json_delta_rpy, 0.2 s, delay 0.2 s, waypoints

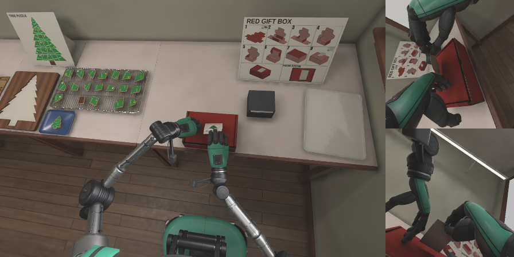R 557 -38 974, 90 15 -41, 40 6 91, 0, tips 15 43 124, 21 53 125, 4 53 125, -12 47 120, -28 51 109. L 582 78 905, 28 23 -93, -38 92 11, 70, tips 15 -5 124, 21 -90 126, 4 -89 125, -12 -90 122, -28 -91 109. Base. Camera 267 -93 1764, 36 16 -92, 13 -98 -12

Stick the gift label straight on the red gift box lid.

{"right": {"position": {"x": 3.2, "y": 1.0, "z": 4.3}, "rotation": {"roll": 0.0, "pitch": 0.1, "yaw": 0.0}, "thumb": {"thumb_x": 1.6, "thumb_y": 12.9, "thumb_z": -4.9}, "index": {"index_x": -0.6, "index_y": -9.5, "index_z": -3.8}, "middle": {"middle_x": 0.3, "middle_y": -4.6, "middle_z": -2.2}, "ring": {"ring_x": -0.3, "ring_y": 1.5, "ring_z": 1.4}, "little": {"little_x": 0.1, "little_y": 0.5, "little_z": 0.0}}, "left": {"position": {"x": 0.3, "y": 0.8, "z": -2.8}, "rotation": {"roll": 0.9, "pitch": 0.0, "yaw": -0.5}, "thumb": {"thumb_x": 0.1, "thumb_y": 0.2, "thumb_z": 0.0}, "index": {"index_x": 0.0, "index_y": 0.1, "index_z": -0.8}, "middle": {"middle_x": 0.0, "middle_y": -0.1, "middle_z": 0.0}, "ring": {"ring_x": 0.0, "ring_y": -0.2, "ring_z": 0.0}, "little": {"little_x": 0.1, "little_y": -0.1, "little_z": 0.2}}, "base": {"forward": -0.4, "left": 0.1, "turn_left": 0.0}}
